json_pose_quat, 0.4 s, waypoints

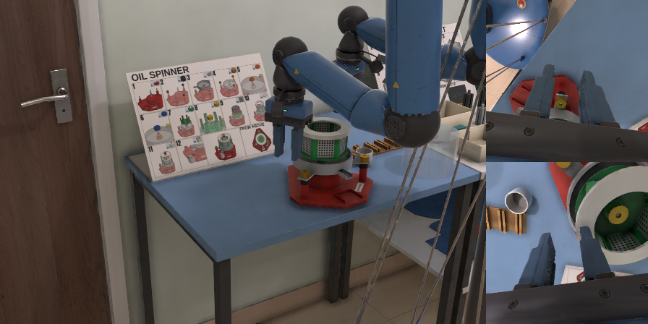R 377 -125 200, 5 0 -100, -2 100 0, 32. L 338 172 182, 0 0 -100, 99 17 0, 32. Base. Camera -423 1219 749, 59 -69 -42, -76 -65 -1
{"right": {"position": [0.377, -0.125, 0.200], "rotation": [0.024, -0.010, 1.000, -0.001], "gripper": 0.032}, "left": {"position": [0.338, 0.172, 0.182], "rotation": [0.001, -0.644, -0.765, -0.001], "gripper": 0.032}, "base": [0.000, 0.000, 0.000]}

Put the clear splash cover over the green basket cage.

{"right": {"position": [0.318, -0.201, 0.200], "rotation": [0.094, 0.288, 0.953, -0.028], "gripper": 0.052}, "left": {"position": [0.337, 0.172, 0.183], "rotation": [0.000, -0.644, -0.765, -0.002]}}
